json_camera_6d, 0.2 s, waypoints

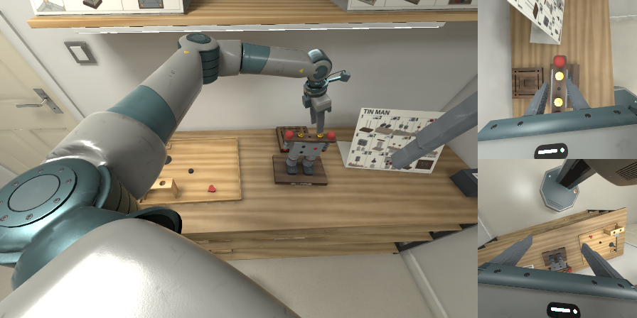R 296 26 262, -17 55 82, -92 -39 7, 128. L 314 -135 753, 33 54 77, 14 78 -61, 46. Base. Head 36 51. Camera 1581, 0 -63 -78
{"right": {"position": [0.296, 0.026, 0.262], "rotation": [-0.360, 0.737, -0.572, -0.916, -0.394, 0.069], "gripper": 0.128}, "left": {"position": [0.314, -0.135, 0.753], "rotation": [0.933, -0.308, -0.185, 0.137, 0.780, -0.610], "gripper": 0.046}, "base": [0.000, 0.000, 0.000], "head": [0.634, 0.889]}

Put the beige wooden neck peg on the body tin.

{"right": {"position": [0.296, 0.026, 0.262], "rotation": [-0.360, 0.736, -0.572, -0.917, -0.394, 0.071], "gripper": 0.128}, "left": {"position": [0.260, -0.146, 0.747], "rotation": [0.926, -0.357, -0.120, 0.214, 0.760, -0.613], "gripper": 0.049}, "base": [0.000, 0.000, 0.000], "head": [0.633, 0.888]}
